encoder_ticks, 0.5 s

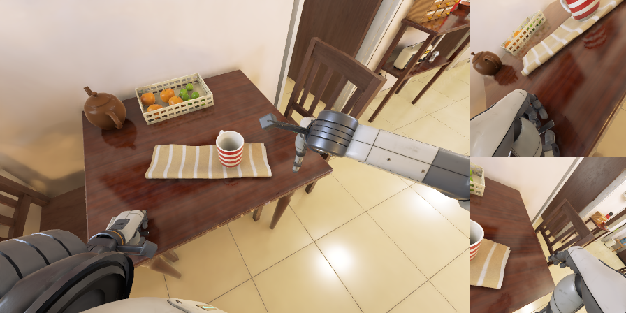R joints 80 30 -88 111 -140 84 -97, 479 -30 184, 8 1 -100, 100 1 8, 96, tips 15 -12 123, 21 105 124, 4 106 125, -13 107 122, -28 104 102. L joints -58 6 28 133 20 -44 10, 184 327 -3, -1 0 -100, -92 -40 1, 11, tips 17 -28 106, 18 -65 107, 6 -44 74, -10 -40 66, -21 -39 60. Torso joints 563. Camera 110 24 596, 57 20 -80, 33 -95 0
2962,2385,1042,3311,455,2999,949,96,15,-12,123,21,105,124,4,106,125,-13,107,122,-28,104,102,1393,2113,2363,3560,2276,1542,2167,11,17,-28,106,18,-65,107,6,-44,74,-10,-40,66,-21,-39,60,563

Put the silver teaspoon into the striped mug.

2962,2385,1042,3310,455,2999,948,96,15,-13,122,21,105,124,4,107,125,-13,106,122,-28,104,102,1399,2112,2358,3547,2273,1549,2164,11,17,-28,106,17,-65,108,7,-43,74,-10,-40,66,-21,-39,59,563
